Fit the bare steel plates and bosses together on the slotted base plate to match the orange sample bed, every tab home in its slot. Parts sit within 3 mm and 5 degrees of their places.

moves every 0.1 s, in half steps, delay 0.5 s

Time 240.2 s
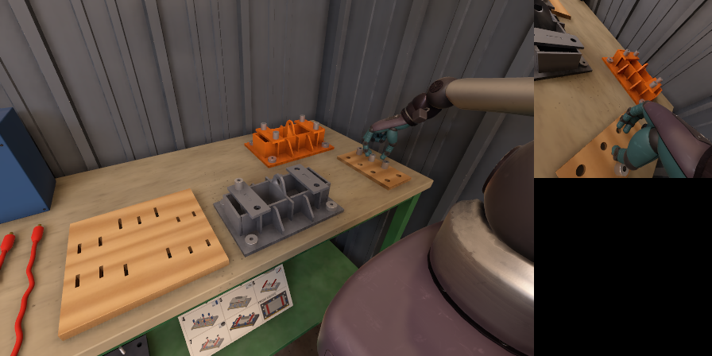C535 R589596422499600500421499562029t515525624i524569626m506569625r490540566l479540559e632525324

hold
hold
hold
hold
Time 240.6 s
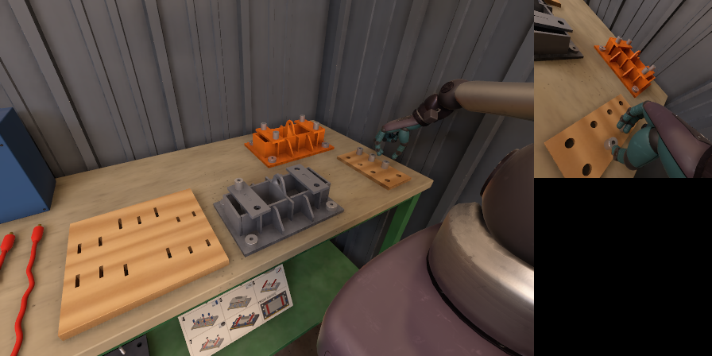C535 R599598427500600499423500564029t515525624i524569626m506569625r490540566l479540559e632529326

R498498496
R497498498
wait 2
R499510497
R499522497
R498536496
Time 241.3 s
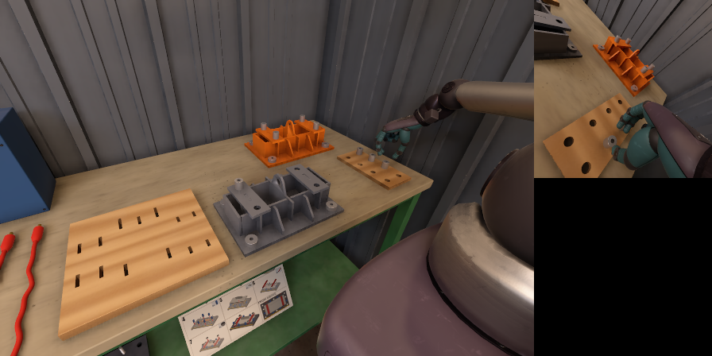C535 R600598427500600500424500565029t515525624i524569626m506569625r490540566l479540559e632529326

R497542498t500505500i500494500m500495500
R497538498
R499528497i500493499m500495500
R499516497t500498500i500493500m500495500
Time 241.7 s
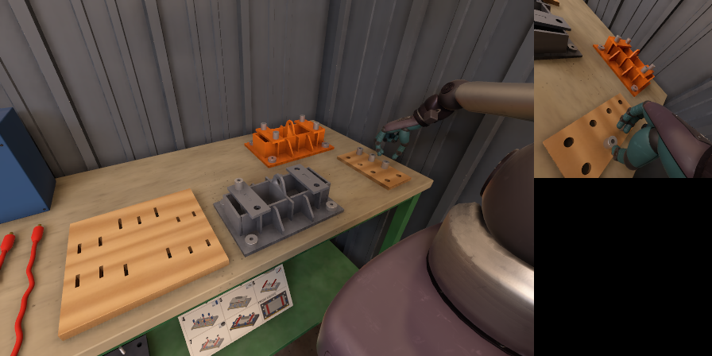C535 R599599427500600500424500565029t515525624i524569626m506569625r490540566l479540559e632529326

Rm500495500
Ri500495500m500495500
Ri499500499m500495500
Rm500495500
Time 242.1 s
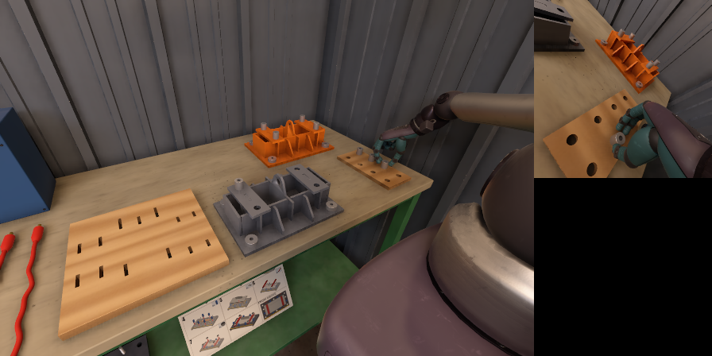C535 R599606427500600499424500565021t515528624i524564626m506564625r490540566l479540559e631533326

Rt500503500i500498500m500500499
Rt501509498i500495499m500499498r500500499l500500499
R499496497t501513497i499493498m500497497r500500497l500500497
R498484499m500495498
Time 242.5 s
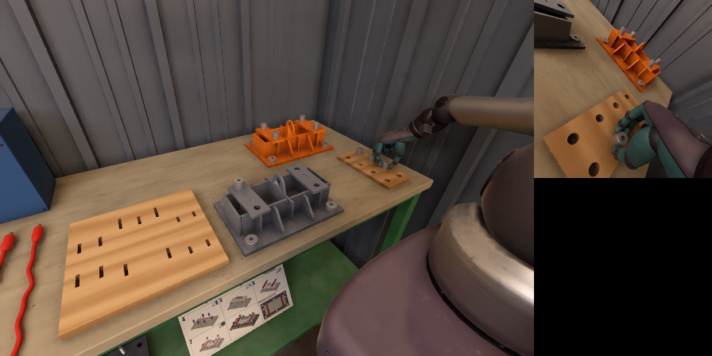C535 R599608427500600500424500565018t515525624i524558626m506559625r490540566l479540559e631534326

R497468498t500510498r500500497l501500497
R492452493t500509498r500500497
R486444488501498498500l501501498e507472488
R474442481503496499500r500500497l500500498e509466480
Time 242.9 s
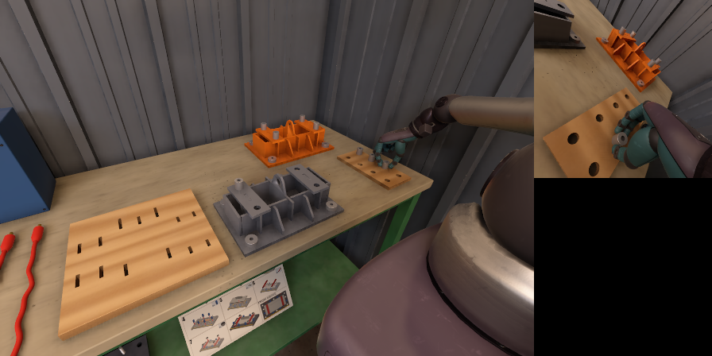C535 R599608427500600500424500565015t515527624i524557625m506558625r490540565l479540559e631534326

R460446473503494499500t501511497i499494498l500500498e509464480
R448452463504494498500t501513497i499493498m500495498r500501497l500500498e510456475
R434456455504492498500t501514497m500494498l500501498e509458477
R423464446504492498500e508456474
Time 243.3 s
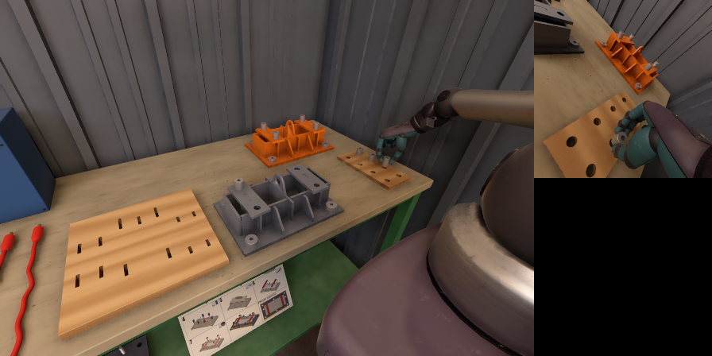C535 R599602426500600500424500565014t515527624i524557625m506557625r490540561l479540555e631531326

R410466439504490498500r499501499l500501499e504452477
R403474432505488496500i498492497m499493497l500501499e500450479
R396476428505488496500e496452486
R392480426506488497500r500502499e492448491
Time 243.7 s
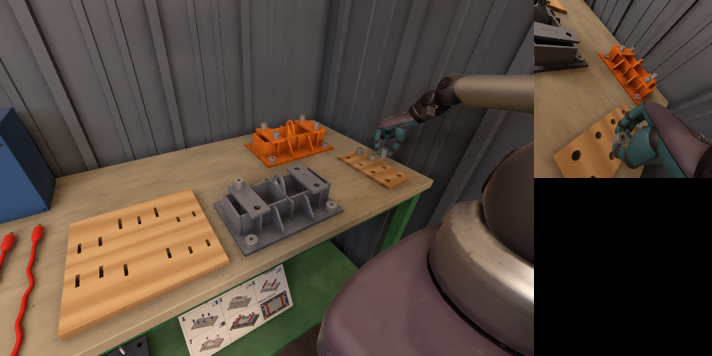C535 R591593421501600502422500562014t515528624i524557625m506557625r490540558l479540553e633524322

R391480425506488497500e486442496
R391482425505488499500
R391482425505486499500
R391482425505486499500
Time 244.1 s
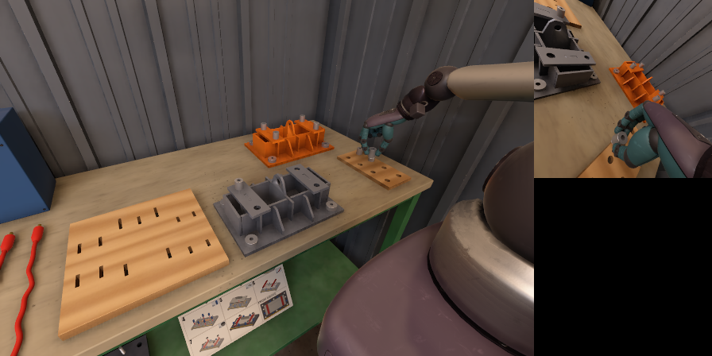C535 R576588411503600505418500557013t515528624i524557625m506557625r490541557l478542551e634516318

R391480425506486497500e450422522
R391480425506488497500e439416525
R391482425506488497500e426410529
R391482425505488499500
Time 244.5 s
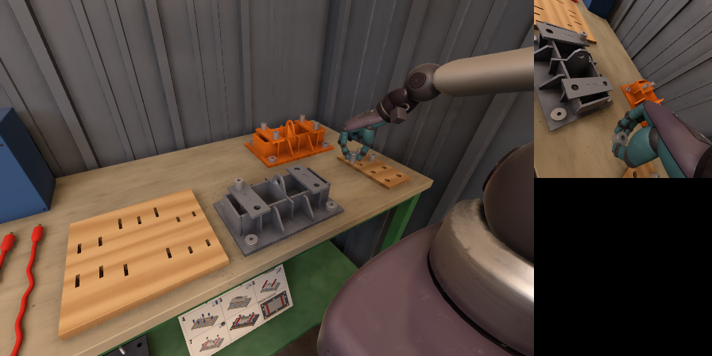C535 R557584398505600509414500551013t515528624i524556625m506557625r490543556l478542551e632505317

R391482425505486499500
R391482425505488499500e359384516
R393484425506488497500e356398509
R397488427505488499500e403448520
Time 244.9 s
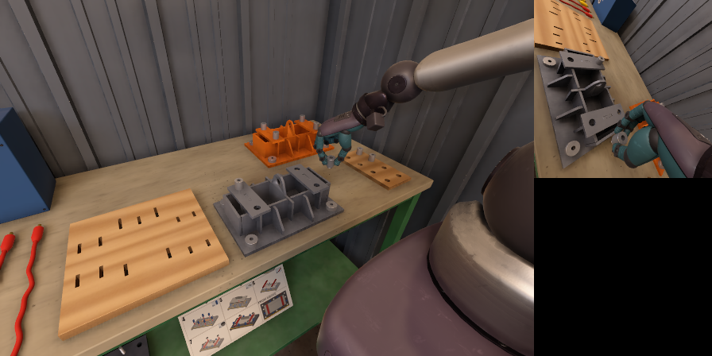C535 R537581386506599513410500544013t515528624i524556625m506557625r490543556l478542551e623491321

R404492431505488499500e457504542
R413500438504490500500
R420506447504492500500
R434518455504492500500t500513496m500494497
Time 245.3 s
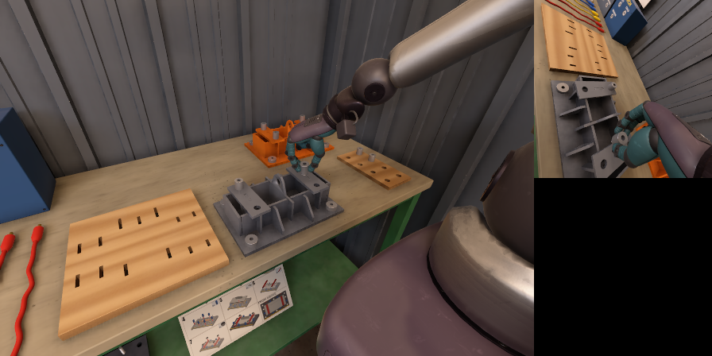C535 R518578373507598517407500537013t515528624i524556625m506557625r490543556l478542551e604472325

R447528465
R467534474502496501500
R481534485
R493524492
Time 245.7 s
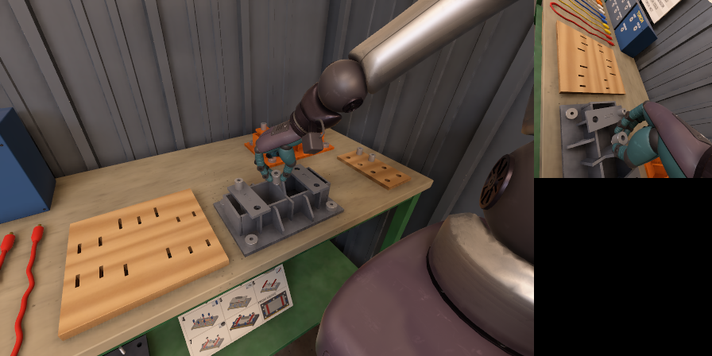C535 R501578361507598521405501530013t515528624i524556625m506557625r490543556l478542551e591468331

hold
hold
R501500498
hold
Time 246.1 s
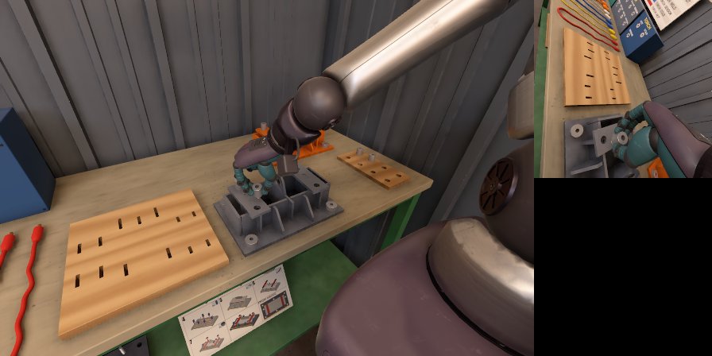C535 R492583356506597523404500527013t515528624i524556625m506557625r490543556l478542551e588479344

hold
R501498498501500498500
R502500497500500500500
R502504497501500503500
R502510497499498506500
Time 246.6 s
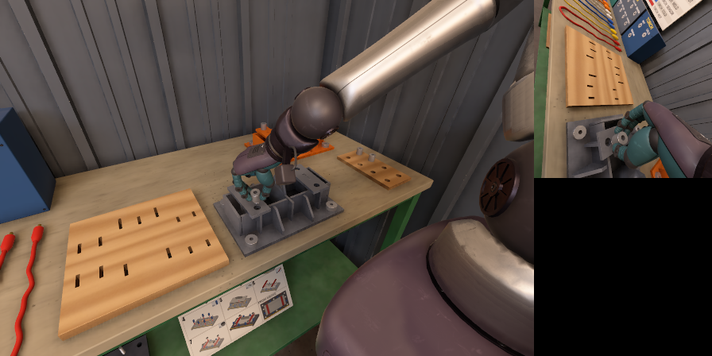C535 R491585355506597523404500527013t515528624i524556625m506557625r490543556l478542551e587483348

R503512499
R503512499
R503510499
R501510498
R501510498
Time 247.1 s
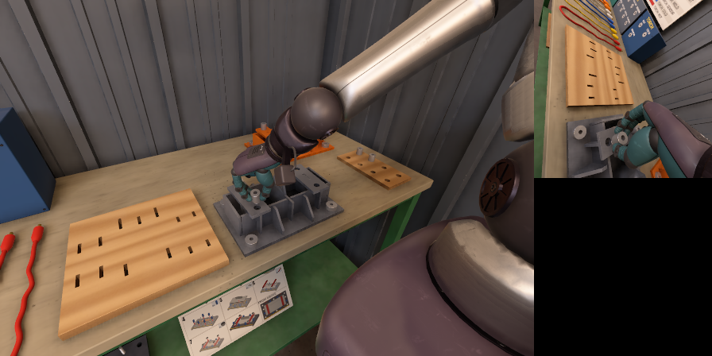C535 R491585355506597523404500527013t515528624i524556625m506557625r490543556l478542551e588484349

R501508498
R500506496
R500504493
R500502493
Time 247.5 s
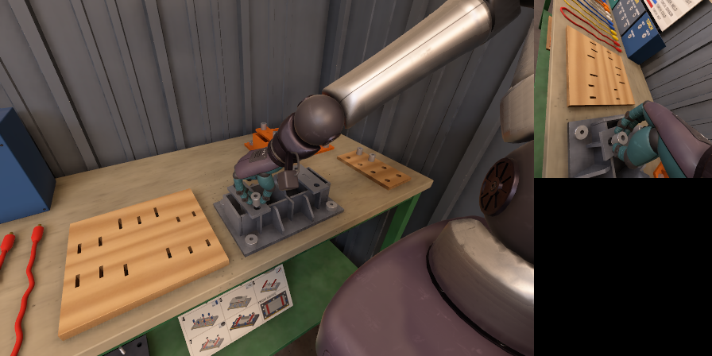C535 R491588355504597522403498526013t515528624i524556625m506557625r490543556l478542551e590488350

R500502493
R500500493
R500500493495500501500
R500498496486500504500
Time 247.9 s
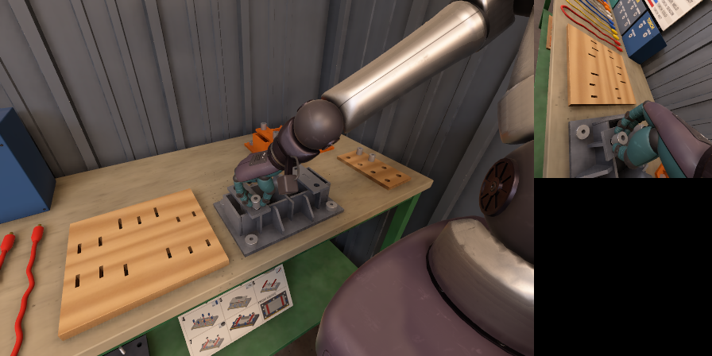C535 R491590355504597522403498526013t515528624i524556625m506557625r490543556l478542551e590490352

R502500501479500504500
R503502506475500507500
R506502510474500508500
R506504510475500507500
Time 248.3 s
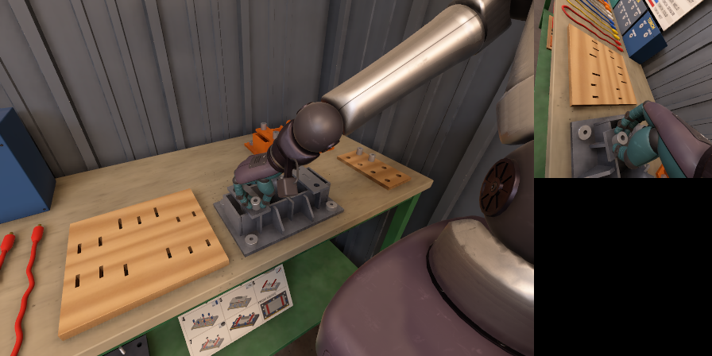C535 R491590355504597522403498526013t515528624i524556625m506557625r490543556l478542551e590491352

R504504509481500505500
R502504508488502505500
hold
hold
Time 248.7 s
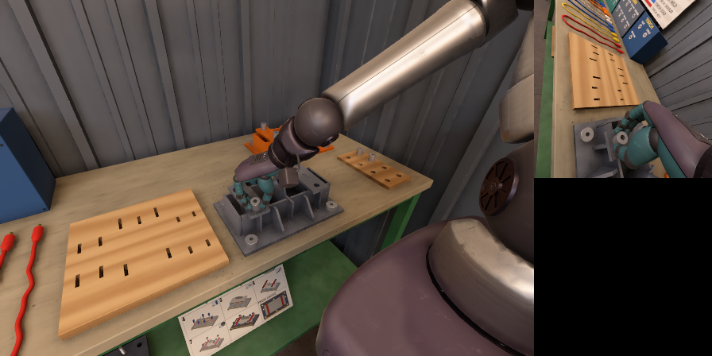C535 R491590354502599512403498526013t514528624i524556625m506557625r490543556l478542551e589488350

hold
hold
R501498498500500500500
hold
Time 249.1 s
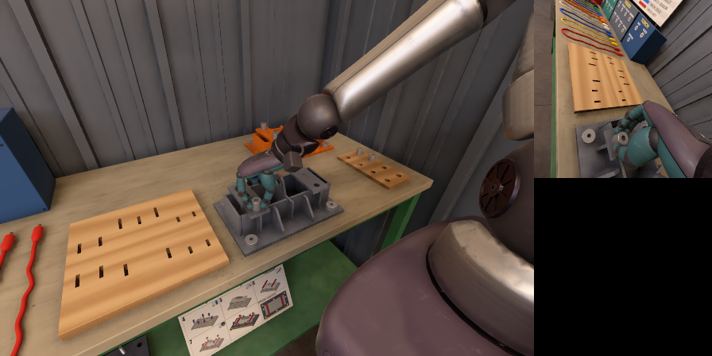C535 R491591356498600500404498526013t514528624i524556625m506557625r490543556l478542551e585480347

hold
hold
R501500498t501508498i499496498m500497498
Rt500501500i500499500m500499500
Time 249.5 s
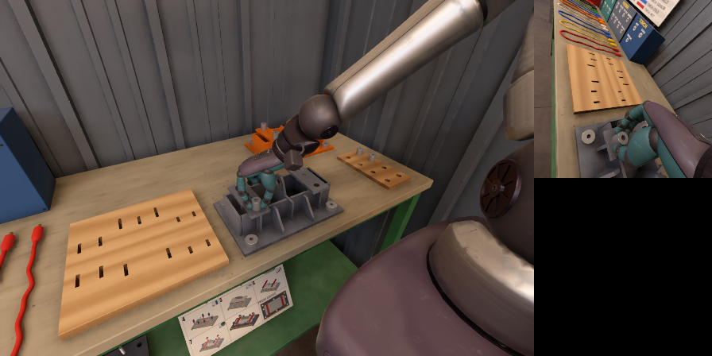C535 R491591356497600499404497527013t514528624i524556625m506557625r490543556l478542551e585480347

R503500499501500498500t500498500i500502500m500502500
R503496499t500496500i500504500m500504500
R501484498t500495500i501509500m500509500r500499501l500499501
R502470497t500499500i500506500m500505500r500499502e424410444
R506458501t500498500i499508500m500507500r500500504l501497503e364368403
R509448508t501501500m500504500r500499503l501499505e362374388
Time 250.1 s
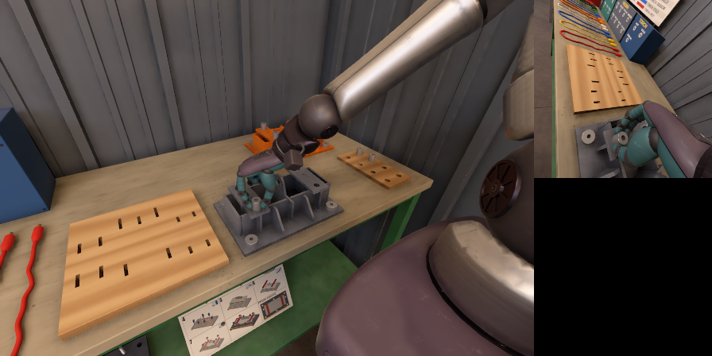C535 R492591356497600499404498527014t514527624i524556625m506558625r490543556l478542551e585480347

R517448519502504501500r500497504e407414405
R533460526r500498504l500500502e457452434
R555476541500506500500t500501500r500499503l500500502
R572488555500508500500r500500502
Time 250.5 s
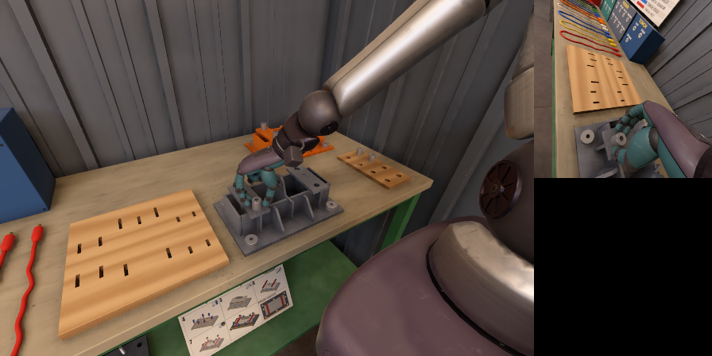C535 R492589356498600499404498527026t514523624i525564625m506565625r490542557l478541552e580473343

R584498567500510500500r500500502l500500502
R593506575500512500500r500500502
R599512576499512497500
R601516577499512497500l501500501e529520526
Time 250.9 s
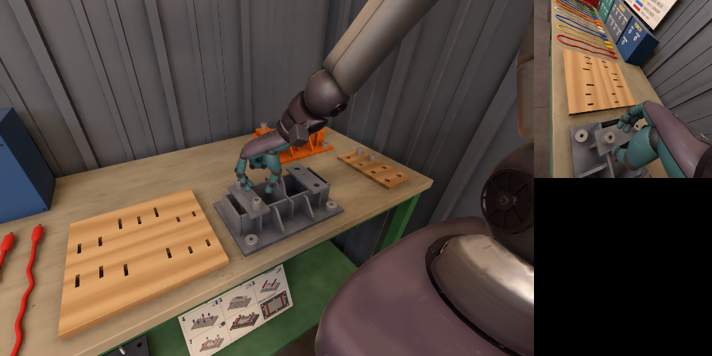C535 R494581359498600500404498528030t515524624i524569625m506569625r490540562l479540556e561456326

R600516579501512498500
R600518579500512500500
R598518578501512498500
R598520578501512498500
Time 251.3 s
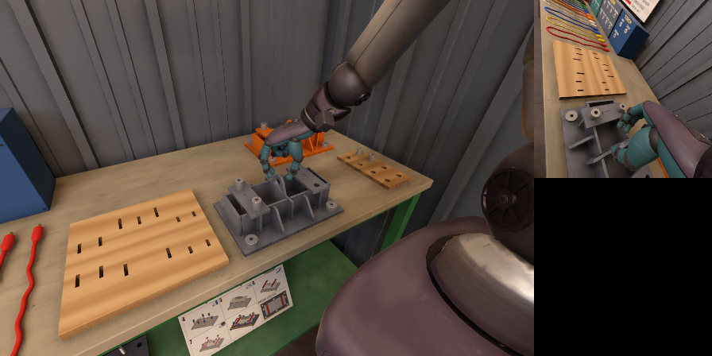C535 R508580370497600500406498533029t515524624i524569625m506569625r490540565l478539558e563455325

R598518578501514498500e532534537
R600518579501514498500e535538539
R598518578501512498500e534540538
R597518579501512498500
